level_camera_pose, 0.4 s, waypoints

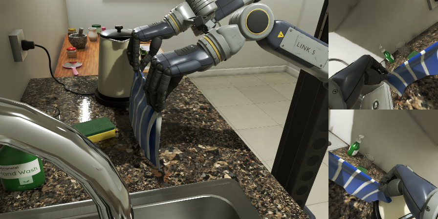R -66 250 707, -33 94 -8, -91 -34 -24, 0, tips 15 39 125, 22 50 125, 4 47 125, -12 47 122, -28 49 109. L -9 250 495, -33 94 -9, 91 34 25, 0, tips 15 -43 125, 23 -54 127, 2 -48 125, -12 -47 122, -28 -49 109. Camera 413, 2 48 88, 100 -3 0
R483563427467594492409466476000t500500500i500500500m500500500r500500500l500500500 L498563374467594491591534525000t500500500i500500500m500500500r500500500l500500500

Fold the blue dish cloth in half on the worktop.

R493578429467594492409466476000t505540477i497476487m501489493 L508580376467594491591534525000t506458476i495527487m503511493r500499500
